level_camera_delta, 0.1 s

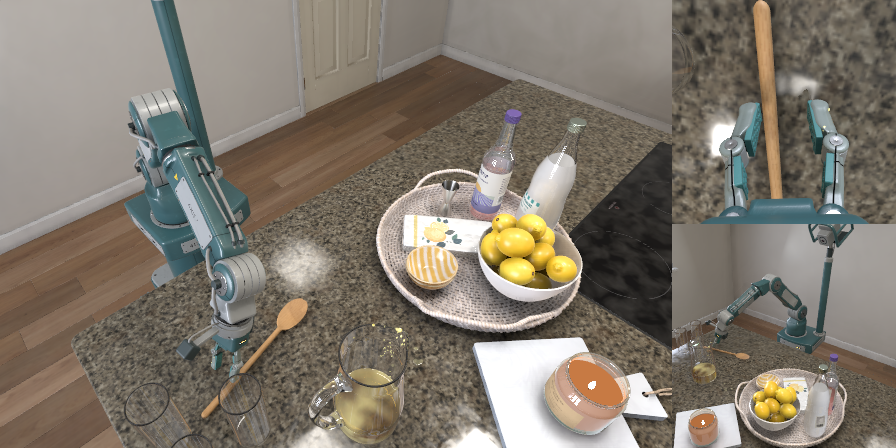R -208 734 376, -22 92 -32, -82 0 57, 32. Base. Camera 776, -1 70 72, 100 1 0

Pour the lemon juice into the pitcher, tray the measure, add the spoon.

R501512487499500501500 B500500500
